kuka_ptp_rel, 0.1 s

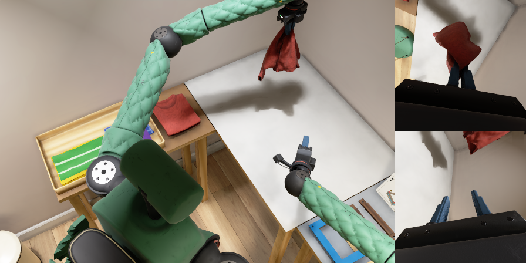R joints 93 61 -100 143 12 -58 -5, 663 -127 333, 86 40 -31, 29 12 95, 50. L joints 103 27 -82 66 -89 104 -62, 973 179 491, 7 2 -100, 98 -19 6, 7. Torso joints 698. Base. Camera -186 -426 1620, 41 40 -82, 67 -75 -4

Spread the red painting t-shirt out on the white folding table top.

R: PTP_REL {A1 -0.15, A2 -0.02, A3 -0.05, A4 -0.02, A5 -0.21, A6 -0.01, A7 0.06}
L: PTP_REL {A1 1.40, A2 -0.33, A3 -1.35, A4 0.20, A5 2.07, A6 0.14, A7 -0.44}
L: GRIP(4.4)
SET_torso({t1 1.4})
